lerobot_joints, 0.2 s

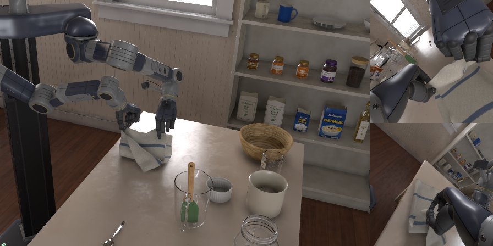R joints -72 61 36 56 2 -97 -80, 313 306 103, 11 5 -99, -60 80 -3, 0, tips 18 38 107, 19 50 108, 6 45 63, -10 43 56, -22 42 51. L joints 13 101 118 97 -72 -99 -147, 386 415 92, 12 -8 -99, -80 59 -14, 0, tips 14 -41 123, 17 -53 126, 7 -45 62, -10 -43 56, -22 -41 51. Torso joints 658. Camera 1602 -218 904, -75 46 -48, 48 87 7
{"right_j1.pos": -71.8, "right_j2.pos": 61.3, "right_j3.pos": 35.8, "right_j4.pos": 55.6, "right_j5.pos": 2.1, "right_j6.pos": -96.9, "right_j7.pos": -80.1, "right_grip.pos": 0, "right_thumb_x.pos": 17.5, "right_thumb_y.pos": 38.1, "right_thumb_z.pos": 106.7, "right_index_x.pos": 19.5, "right_index_y.pos": 49.7, "right_index_z.pos": 107.6, "right_middle_x.pos": 6.4, "right_middle_y.pos": 44.7, "right_middle_z.pos": 62.7, "right_ring_x.pos": -10.3, "right_ring_y.pos": 43.1, "right_ring_z.pos": 55.6, "right_little_x.pos": -21.7, "right_little_y.pos": 41.9, "right_little_z.pos": 50.7, "left_j1.pos": 13.4, "left_j2.pos": 100.9, "left_j3.pos": 117.8, "left_j4.pos": 97.4, "left_j5.pos": -72.1, "left_j6.pos": -98.6, "left_j7.pos": -147.4, "left_grip.pos": 0, "left_thumb_x.pos": 14.0, "left_thumb_y.pos": -41.3, "left_thumb_z.pos": 123.0, "left_index_x.pos": 16.6, "left_index_y.pos": -53.1, "left_index_z.pos": 125.6, "left_middle_x.pos": 6.6, "left_middle_y.pos": -45.1, "left_middle_z.pos": 62.5, "left_ring_x.pos": -10.5, "left_ring_y.pos": -43.1, "left_ring_z.pos": 55.7, "left_little_x.pos": -21.8, "left_little_y.pos": -41.4, "left_little_z.pos": 50.9, "t1.pos": 657.8}

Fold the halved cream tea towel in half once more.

{"right_j1.pos": -73.9, "right_j2.pos": 60.8, "right_j3.pos": 34.7, "right_j4.pos": 55.4, "right_j5.pos": 0.9, "right_j6.pos": -95.3, "right_j7.pos": -78.5, "right_grip.pos": 0, "right_thumb_x.pos": 21.5, "right_thumb_y.pos": 62.0, "right_thumb_z.pos": 89.7, "right_index_x.pos": 24.6, "right_index_y.pos": 29.5, "right_index_z.pos": 89.3, "right_middle_x.pos": 6.4, "right_middle_y.pos": 44.8, "right_middle_z.pos": 62.6, "right_ring_x.pos": -10.5, "right_ring_y.pos": 43.5, "right_ring_z.pos": 55.3, "right_little_x.pos": -21.0, "right_little_y.pos": 41.6, "right_little_z.pos": 50.9, "left_j1.pos": 17.1, "left_j2.pos": 99.6, "left_j3.pos": 118.7, "left_j4.pos": 96.5, "left_j5.pos": -72.1, "left_j6.pos": -100.9, "left_j7.pos": -149.8, "left_grip.pos": 0, "left_thumb_x.pos": 20.7, "left_thumb_y.pos": -78.1, "left_thumb_z.pos": 100.5, "left_index_x.pos": 25.4, "left_index_y.pos": -12.5, "left_index_z.pos": 98.7, "left_middle_x.pos": 6.6, "left_middle_y.pos": -44.3, "left_middle_z.pos": 63.1, "left_ring_x.pos": -10.7, "left_ring_y.pos": -43.5, "left_ring_z.pos": 55.4, "left_little_x.pos": -21.3, "left_little_y.pos": -41.0, "left_little_z.pos": 51.4, "t1.pos": 658.1}
